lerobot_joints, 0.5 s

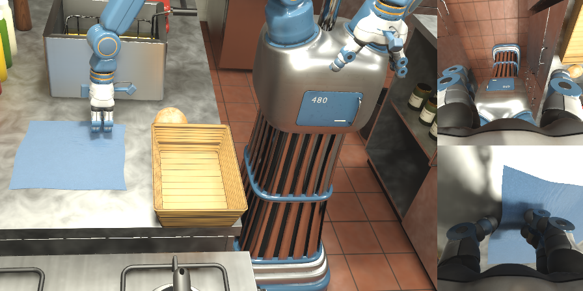R joints 68 43 -2 84 2 27 -81, 253 -664 27, 15 -6 -99, 98 17 14, 36, tips 0 -30 116, 15 29 117, -15 28 117. L joints -49 40 -18 84 -6 69 126, 441 -78 338, 0 0 -100, 0 -100 0, 115, tips 0 72 116, 15 -71 117, -15 -71 117. Torso joints 320. Camera 1312 -578 825, -76 17 -63, 12 98 12
{"right_j1.pos": 67.6, "right_j2.pos": 43.5, "right_j3.pos": -1.6, "right_j4.pos": 84.0, "right_j5.pos": 2.3, "right_j6.pos": 27.5, "right_j7.pos": -81.3, "right_grip.pos": 31, "right_thumb_x.pos": 0.0, "right_thumb_y.pos": -30.3, "right_thumb_z.pos": 115.8, "right_index_x.pos": 15.1, "right_index_y.pos": 28.6, "right_index_z.pos": 117.2, "right_middle_x.pos": -15.2, "right_middle_y.pos": 28.2, "right_middle_z.pos": 117.4, "left_j1.pos": -48.6, "left_j2.pos": 39.6, "left_j3.pos": -18.2, "left_j4.pos": 84.3, "left_j5.pos": -5.6, "left_j6.pos": 68.9, "left_j7.pos": 125.8, "left_grip.pos": 100, "left_thumb_x.pos": 0.0, "left_thumb_y.pos": 72.0, "left_thumb_z.pos": 115.6, "left_index_x.pos": 15.2, "left_index_y.pos": -70.6, "left_index_z.pos": 117.3, "left_middle_x.pos": -15.2, "left_middle_y.pos": -70.6, "left_middle_z.pos": 117.3, "t1.pos": 320.0}

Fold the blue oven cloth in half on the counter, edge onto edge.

{"right_j1.pos": 62.0, "right_j2.pos": 43.6, "right_j3.pos": -7.6, "right_j4.pos": 85.2, "right_j5.pos": 1.1, "right_j6.pos": 26.0, "right_j7.pos": -73.8, "right_grip.pos": 10, "right_thumb_x.pos": 0.0, "right_thumb_y.pos": -17.2, "right_thumb_z.pos": 115.6, "right_index_x.pos": 15.1, "right_index_y.pos": 15.4, "right_index_z.pos": 117.3, "right_middle_x.pos": -15.2, "right_middle_y.pos": 18.3, "right_middle_z.pos": 117.6, "left_j1.pos": -48.6, "left_j2.pos": 39.6, "left_j3.pos": -18.1, "left_j4.pos": 84.2, "left_j5.pos": -5.6, "left_j6.pos": 68.9, "left_j7.pos": 125.8, "left_grip.pos": 100, "left_thumb_x.pos": 0.0, "left_thumb_y.pos": 72.0, "left_thumb_z.pos": 115.6, "left_index_x.pos": 15.2, "left_index_y.pos": -70.6, "left_index_z.pos": 117.3, "left_middle_x.pos": -15.2, "left_middle_y.pos": -70.6, "left_middle_z.pos": 117.3, "t1.pos": 320.0}
